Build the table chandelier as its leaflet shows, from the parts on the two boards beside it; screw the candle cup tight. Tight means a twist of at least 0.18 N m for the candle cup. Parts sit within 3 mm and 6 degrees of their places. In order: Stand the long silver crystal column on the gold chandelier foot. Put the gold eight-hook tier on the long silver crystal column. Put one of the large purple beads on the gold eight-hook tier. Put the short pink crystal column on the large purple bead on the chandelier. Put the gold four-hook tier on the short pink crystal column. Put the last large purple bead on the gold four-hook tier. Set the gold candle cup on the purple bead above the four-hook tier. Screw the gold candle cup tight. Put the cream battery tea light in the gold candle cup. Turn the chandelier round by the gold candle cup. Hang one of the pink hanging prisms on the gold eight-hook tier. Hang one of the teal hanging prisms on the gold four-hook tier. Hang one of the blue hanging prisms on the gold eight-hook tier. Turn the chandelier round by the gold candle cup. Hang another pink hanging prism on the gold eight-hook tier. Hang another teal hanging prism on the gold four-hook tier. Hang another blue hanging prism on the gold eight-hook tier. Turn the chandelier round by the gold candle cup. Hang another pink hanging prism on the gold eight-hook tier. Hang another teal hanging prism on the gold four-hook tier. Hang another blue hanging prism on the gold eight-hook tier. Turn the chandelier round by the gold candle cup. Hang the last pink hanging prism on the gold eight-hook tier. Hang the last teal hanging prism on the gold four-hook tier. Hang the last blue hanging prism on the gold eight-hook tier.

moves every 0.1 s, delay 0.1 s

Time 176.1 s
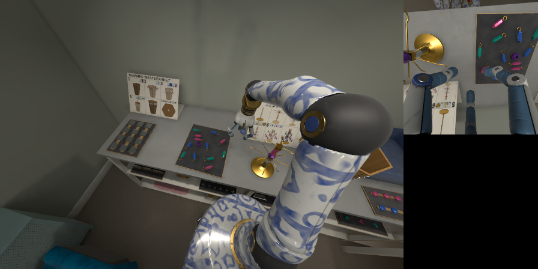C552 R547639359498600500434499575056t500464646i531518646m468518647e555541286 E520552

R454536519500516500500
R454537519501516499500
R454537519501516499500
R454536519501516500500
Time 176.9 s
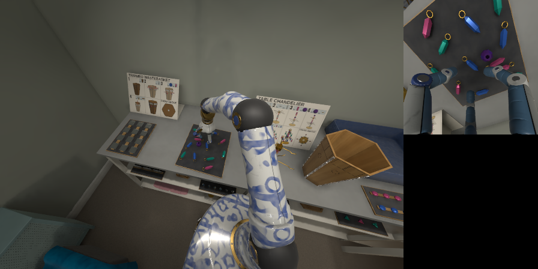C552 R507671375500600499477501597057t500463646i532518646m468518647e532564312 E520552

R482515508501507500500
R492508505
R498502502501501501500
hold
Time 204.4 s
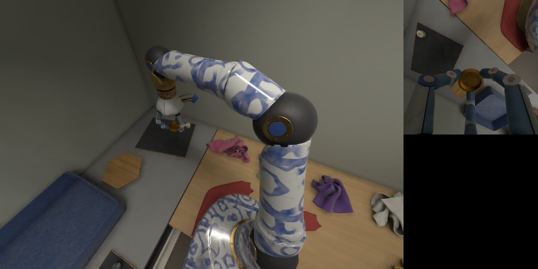C552 R474605342500600500474500403041t500472646i525514646m475514646e539545293 E520552

B437490539
B437490539
B439490537
B443491535
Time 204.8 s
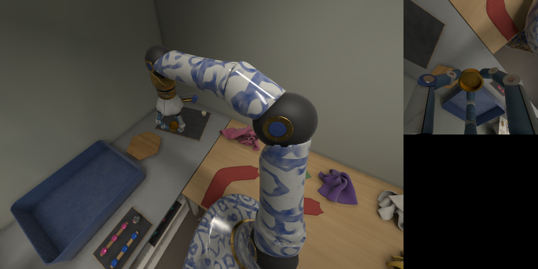C552 R474605342500600500474500403041t500472646i525514646m475514646e539544294 E520552

B450493531
B459494525
B470495518
B481497512
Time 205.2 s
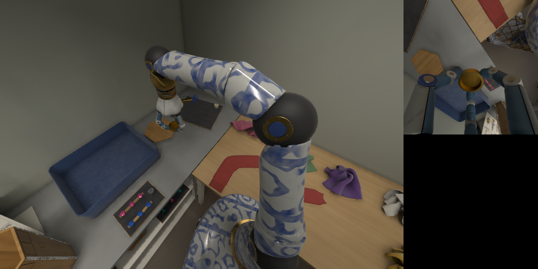C552 R474605342500600500474500403041t500472646i525514646m475514646e539545293 E520552

B491500506
B496502504
B495505508
B491508514
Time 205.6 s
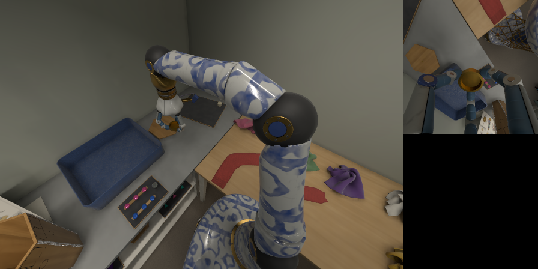C552 R474605342500600500474500403041t500472646i525514646m475514646e538544290 E520552

B486511520
B483514526
B480517531
B476519536
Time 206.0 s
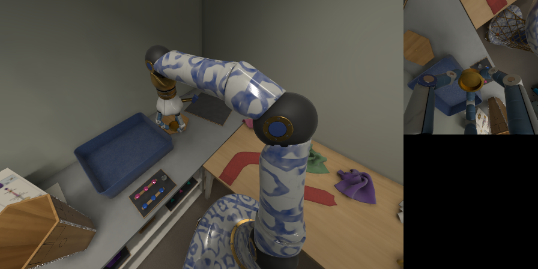C552 R474605342500600500474500403041t500472646i525514646m475514646e539545291 E520552

B472522540
B470523543
B468524546
B467525548
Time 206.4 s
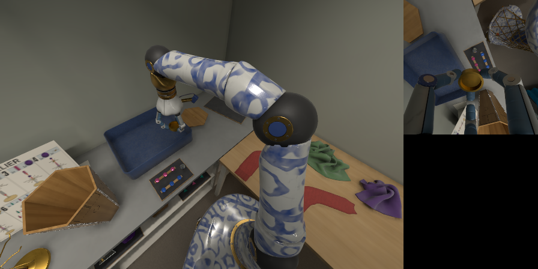C552 R474605342500600500474500403041t500472646i525514646m475514646e541544292 E520552

B466527550
B465527552
B465527551
B465527551
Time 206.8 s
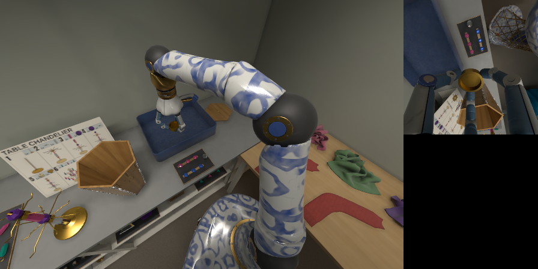C552 R474605342500600500474500403041t500472646i525514646m475514646e541545292 E520552

Rt500509497i489494495m513491494 B466526550
B467525548
B469524545
B472522541
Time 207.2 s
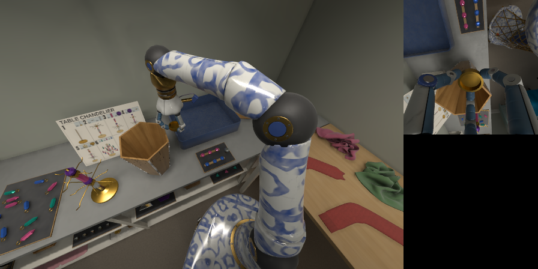C552 R474605342500600500474500403041t500472646i525514646m475514646e541545292 E520552

B475520537
B478518533
B481515528
B484512522
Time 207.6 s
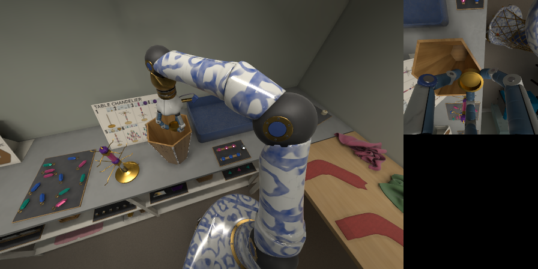C552 R474605342500600500474500403041t500472646i525514646m475514646e540545291 E520552

B488509517
B493507511
B497503505
B499503503
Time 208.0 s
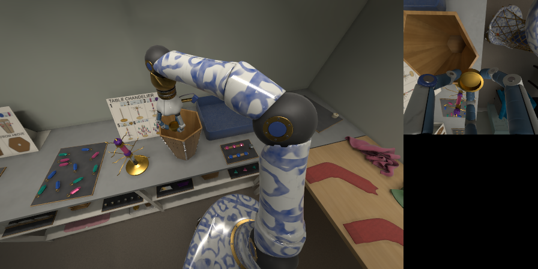C552 R474605342500600500474500403041t500472646i525514646m475514646e538545291 E520552

B499507505
B499514509
B498520514
B497526518
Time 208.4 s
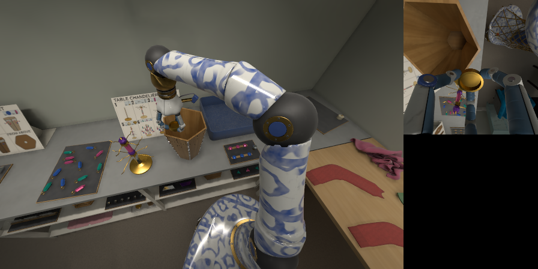C552 R474605342499600500474500403041t500472646i525514646m475514646e539545290 E520552

B496531522
B496536525
B495538527
B495541529
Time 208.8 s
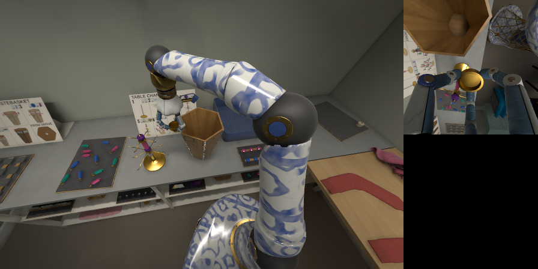C552 R474605342500600500474500403041t500472646i525514646m475514646e540545290 E520552

B495543530
B495544531
B494543530
B494542529
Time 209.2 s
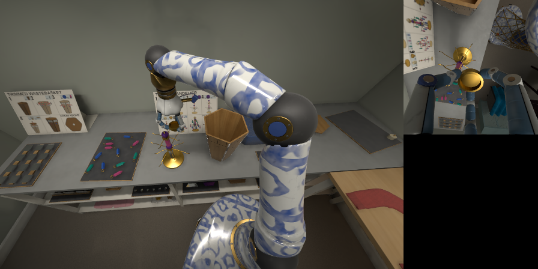C552 R474605342500600500474500403041t500472646i525513646m475514646e541544290 E520552

B495540528
Ri490494497m513492494 B496536526
B496532523
B497528519
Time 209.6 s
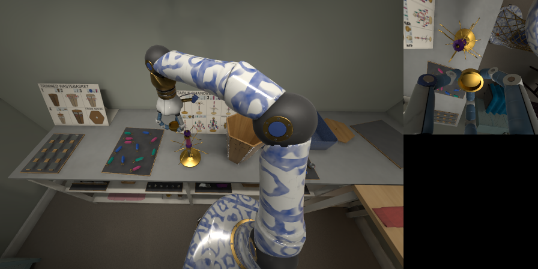C552 R474605342500600500474500403041t500472646i525513646m475514646e540545290 E520552

B498522515
B498516511
B499509507
hold
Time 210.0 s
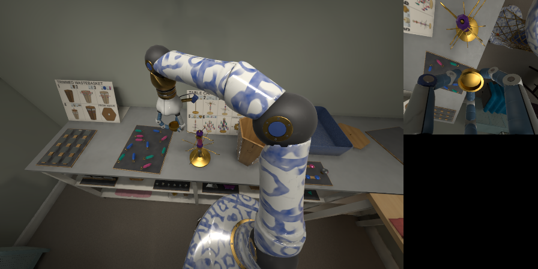C552 R474605342500600500474500403041t500472646i525513646m475514646e538545291 E520552

hold
hold
hold
hold
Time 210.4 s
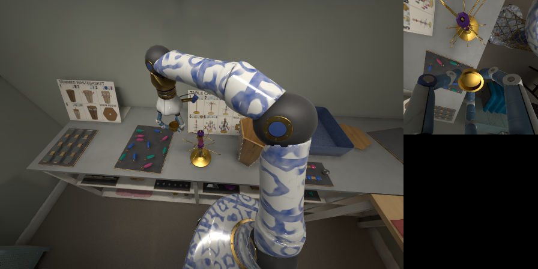C552 R474605342500600500474500403041t500472646i525513646m475514646e538545291 E520552

hold
R503504501500497500500
R508509503500494500500
R516515507500489500500
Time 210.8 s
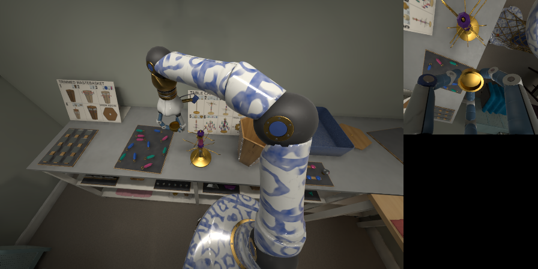C552 R475606342500600500478500403041t500472646i525513646m475514646e538545291 E520552

R524519511500485501500
R532520515500484501500
R537516517500484500500
R533510516500488500500
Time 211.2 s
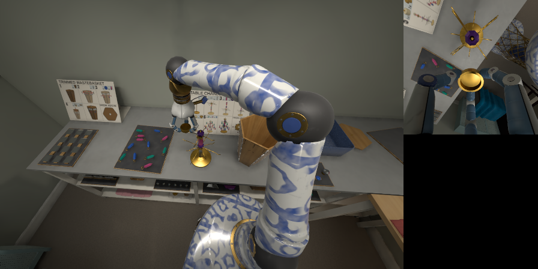C552 R486614348499600500499500400041t500472646i525513646m475514646e544544292 E520552

R526504512500492500500i488495496
R516501507
R508500504501498500500
hold
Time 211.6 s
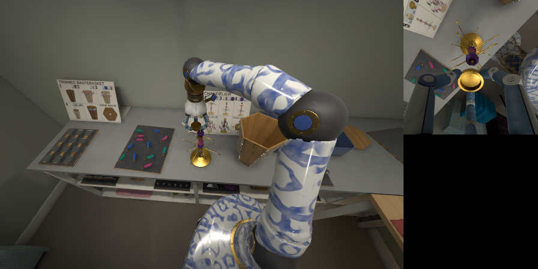C552 R496616352499600499510500400041t500472646i525513646m475514646e550545292 E520552

R501500500500500499500
hold
hold
hold
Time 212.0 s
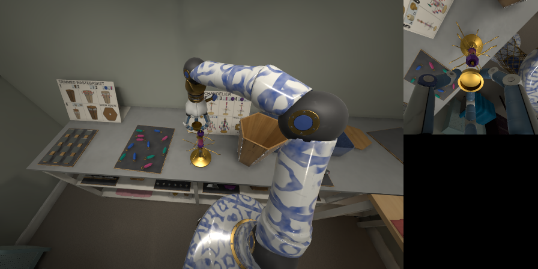C552 R496617353499600500510500401041t500472646i525513646m475514646e550545292 E520552

R502500500
R505502502
R509504503
R511506504501500501500
R507507503
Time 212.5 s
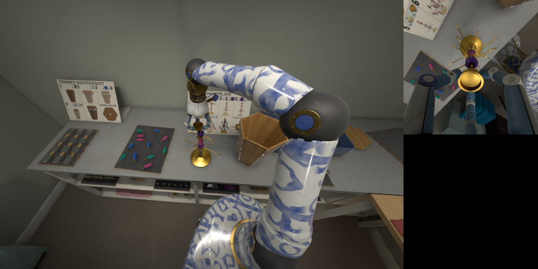C552 R498618353499600500510500401041t500472646i525513646m475514646e551545292 E520552

R503508501
R501507500
R500505500
R500504499
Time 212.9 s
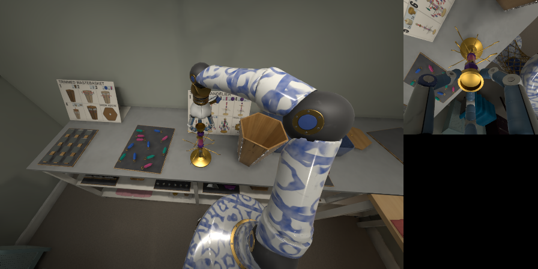C552 R500621354499600501510501401041t500472646i525513646m475514646e553545292 E520552

R500503500
hold
hold
R500501500500511500500
R500501499500524500500
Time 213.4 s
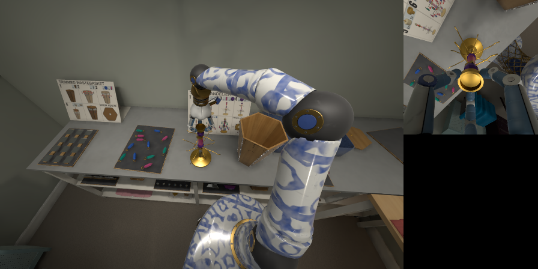C552 R500622354499600501510501401041t500472646i525513646m475514646e553545292 E520552

R500501499500537499500m511491495
R500501500500547499500
R500501500500552500500
R500501500500553500500
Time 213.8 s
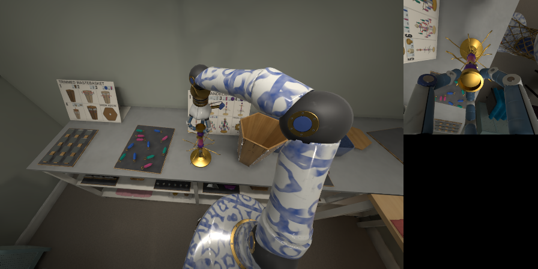C552 R500622354500600501460501408041t500472646i525513646m475513646e549543290 E520552

R500501500500552500500
R500501500500552500500
R500501500500553500500
R500501500500553500500
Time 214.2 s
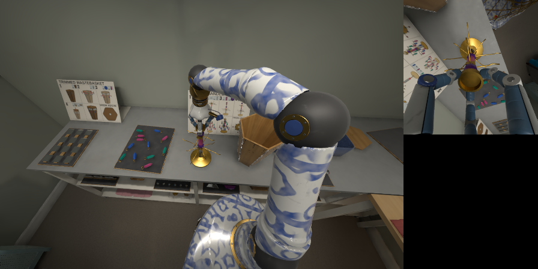C552 R500622354501600502407501463041t500472646i525513646m475513646e545542288 E520552

R500501501500553500500
R500501501500553500500
R500501500500553500500
R500501500500553500500
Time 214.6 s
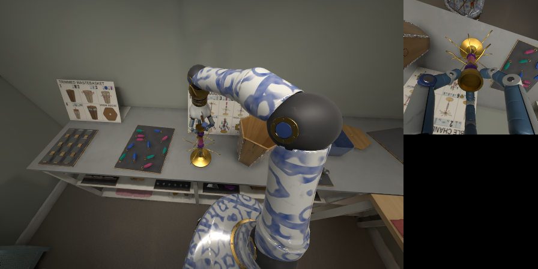C552 R500622354502600501408501540041t500472646i525513646m475513646e542542287 E520552

R501501500500552500500
R501501500500553500500
R501501500500553500500i489494495m512492495
R501501500500552500500
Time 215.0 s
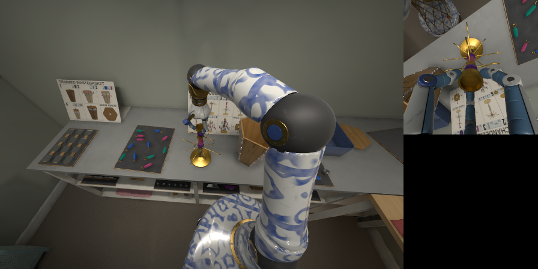C552 R500622354502600500464501593041t500472646i525513646m475513646e539541286 E520552

R501501500500553500500
R501501500500552500500
R501501500500553500500
R501501500500553500500
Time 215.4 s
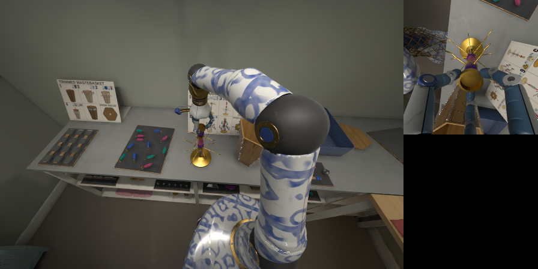C552 R500622354501600499541501591041t500472646i525513646m475514646e536541285 E520552

R501501500500553500500
R500501500500553499500
R500500499500553499500
R501500499500552500500
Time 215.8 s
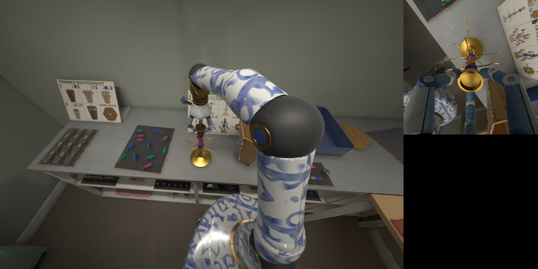C552 R500622354500600498594501535041t500472646i525513646m475514646e534541284 E520552

R501501499500552500500
R500500500500553499500
R500500500500553499500
R500501499501549500500t500507498i491497497m508493497
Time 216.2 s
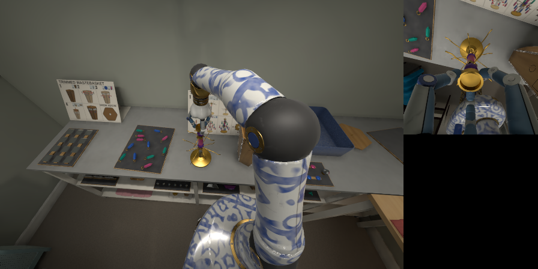C552 R500622354499600498591500458041t500472646i525512646m476514646e531541282 E520552

R500500499501534500500t500502499i497499499m503498499
R500500500500517500500t500499500i501500500m499500500
Rt500499500m499501500
Rt500498500i501501500m498501500
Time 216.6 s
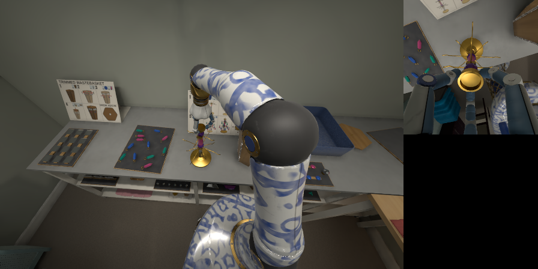C552 R500622354498600500558501418043t500471646i526513646m475514646e530541281 E520552

R500501500500500499500t500497500i502501500m498501500
Rt500494500i505503500m495503500
Ri505504500m494503500
Rt500496500i503504500m496502500
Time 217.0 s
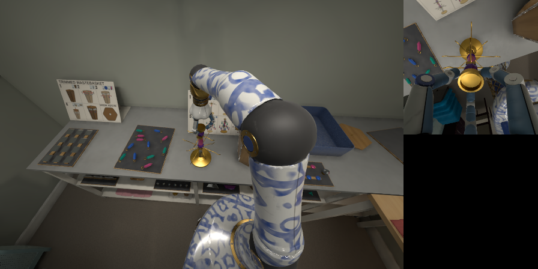C552 R500622354499600500557500418049t500467646i529514646m472516646e530541281 E520552

R500499499500492500500
R500499499500481500500
R501500500500468500500
R501500500500456500500i500501501m500501501
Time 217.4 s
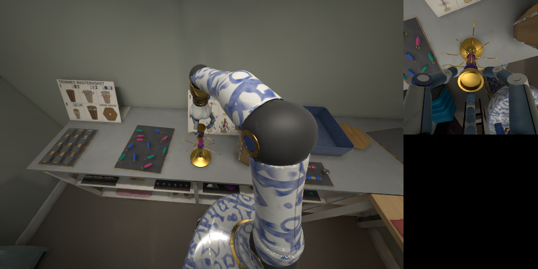C552 R500622354499600500568500426057t500463646i532518646m468518646e530541281 E520552

R500500500500450500500
R500500500500448500500
R500500500500447500500
R501500500501447500500
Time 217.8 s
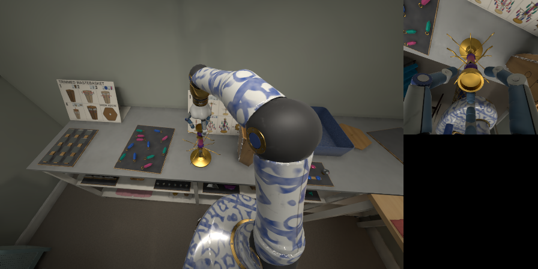C552 R500622354500600499599500489058t500463646i532519647m468519647e532541282 E520552

R501499500501448501500
R501499499500448500500
R500500500500448500500
R500500500500448500500
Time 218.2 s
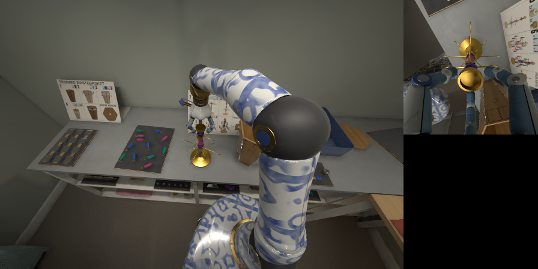C552 R501622354500600500577500564058t500463646i532519647m468519647e535541283 E520552

R501500500500448500500
R500500500500448500500
R500500500500448500500
R500500500500448500500
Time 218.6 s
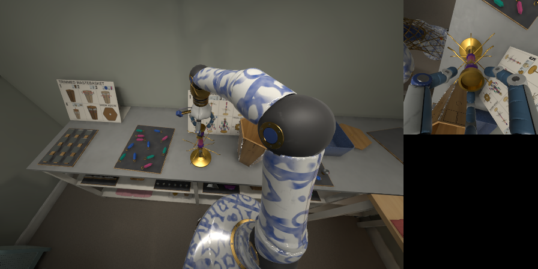C552 R501622354500600500509500600058t500463646i532519647m468519647e537541284 E520552

R501500501500448500500
R500500501500448500500
R500500500500449500500
R500500500500448500500
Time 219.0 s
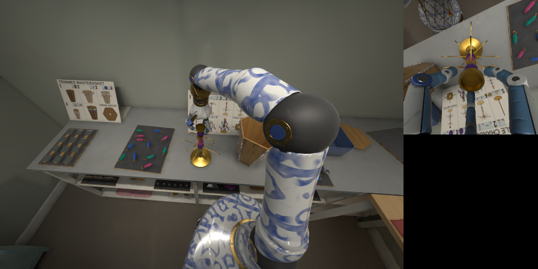C552 R501622354500600500436500577058t500463646i532519647m468519647e540541286 E520552

R500500500500448500500
R500500500500448500500
R500499500500448500500
R500499500500448500500
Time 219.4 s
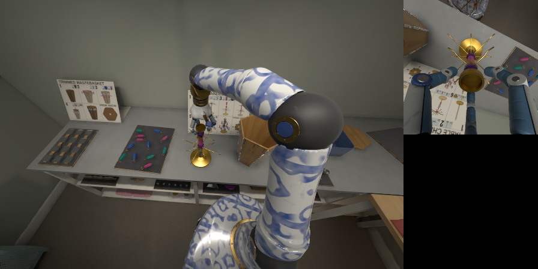C552 R501622354500600500400500508058t500463646i532519647m468519647e543542287 E520552

R499500500500448500500
R499500500500448500500
R500500500500448500500
R500500500500448500500
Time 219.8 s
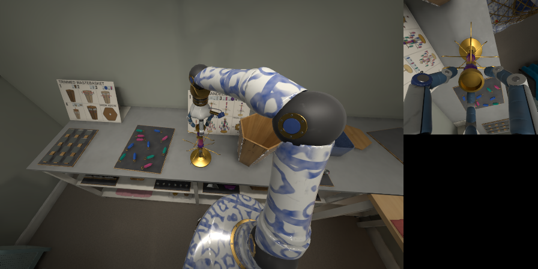C552 R500622354500600500424500435058t500463646i532519647m468519647e546543290 E520552

R500500500501448501500
R500500499501448501500
R500500499500448500500
R500500500500449500500t500501500i499499500m501499500e512507510
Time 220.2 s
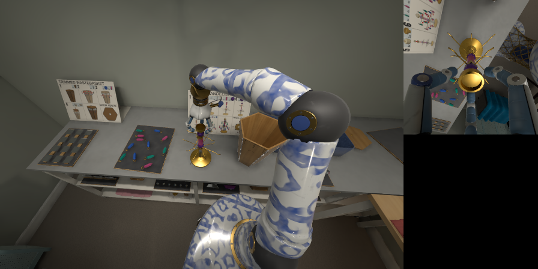C552 R500622354499600500493500400058t500463646i532519647m468519647e550544292 E520552

R500500500500462500500t500506500i495497500m505497500
R501500499500479500500t500510500
R500500500500491500500t500504500i495497500m505497500
R500500500t500505500i495497500m505497500
